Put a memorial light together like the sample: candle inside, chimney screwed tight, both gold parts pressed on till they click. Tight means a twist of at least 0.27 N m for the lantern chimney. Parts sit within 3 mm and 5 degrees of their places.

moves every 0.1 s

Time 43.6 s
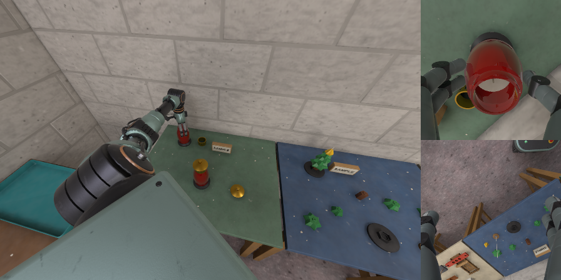C547 R632562190500600500433500574126t500425646i512574647m488574647e594534127 L459660418498600501465499594069t500547645i512462646m488461646e441595340 E547547

L498484498498493502500t500507500i500488500m500490500
L499476498498488503500t500512500i500483500m500484500
L500471497499484504500t500508500
L502473494499482504500m500492500
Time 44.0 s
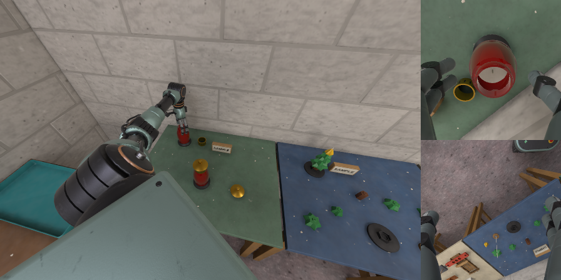C547 R632562190500600500433500574126t500425646i512574647m488574647e594534127 L458651417494600498451499587093t500557645i512447646m488447646e440593341 E547547

L503478491500481504500i500497500
L505483485500481504500
L507490479501482504500
L510497473502482504500
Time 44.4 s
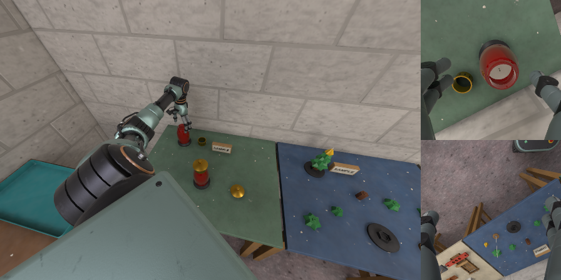C547 R632562190500600500433500574126t500425646i512574647m488574647e594535127 L460644411489599497430495571095t500557645i512444646m488445646e436592340 E547547

L512501470503481504500
L512504469503482503500
L513506469504481502500
L513507475505482501500
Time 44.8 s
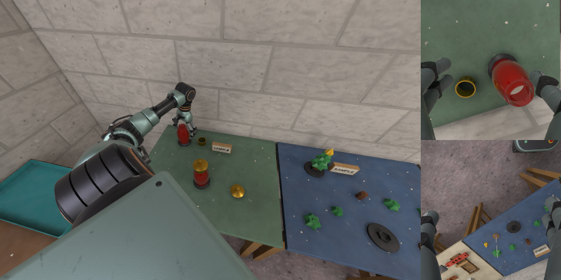C547 R632562190500600500433500574126t500425646i512574647m488574647e595535127 L466646399485599499414487550096t500557645i512444646m488445646e428592336 E547547

L513508480506482501500
L513509486507482501500
L513510492507482500500
L513511497508482499500
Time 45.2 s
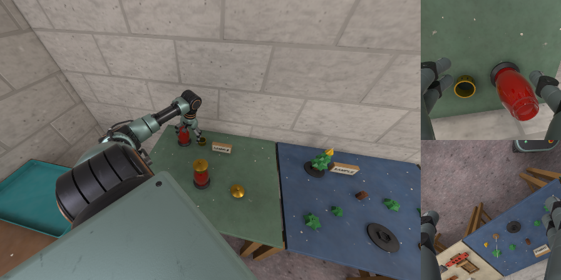C547 R632562191500600500433500574126t500425646i512574647m488574647e595534127 L471650393483598504405483525096t500557645i512444646m488445646e427596333 E547547

L513511501508482499500
L513512505508483498500
L513512510508483498500
L512513513509483498500
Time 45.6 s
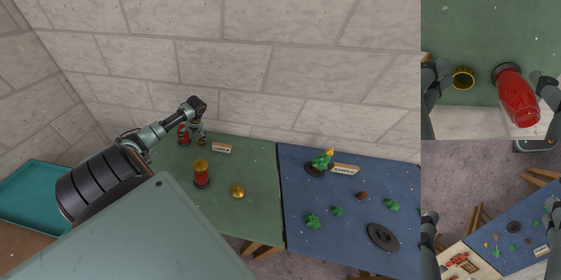C547 R632562191500600500433500574126t500425646i512574647m488574647e595535127 L476654395483598510401483501096t500557645i512444646m488445646e433603331 E547547

L512513516509484498500
L511513519509483497500
L512513522509483496500
L512514523509483496500
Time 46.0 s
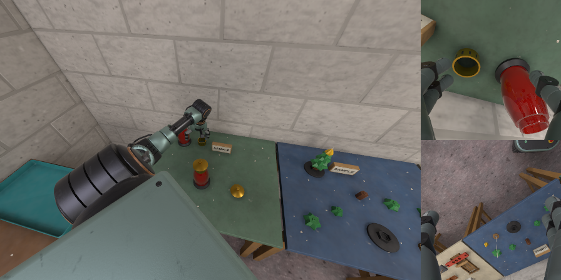C547 R632562191500600500433500574126t500425646i512574647m488574647e594535127 L482661404484597519405489472096t500557645i512444646m488445646e443609330 E547547

L512514523508484497500
L510513521507485497500
L509511518507487497500
L506508514505490497500
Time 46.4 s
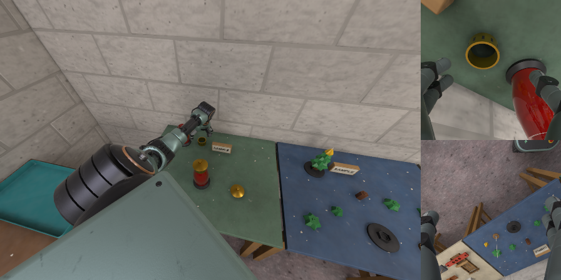C547 R632562190500600500433500574126t500425646i512574647m488574647e594535127 L486666412483596524412496453096t500557645i512444646m488445646e454611331 E547547

L504505508503494498500
L501501504502497499500
hold
hold
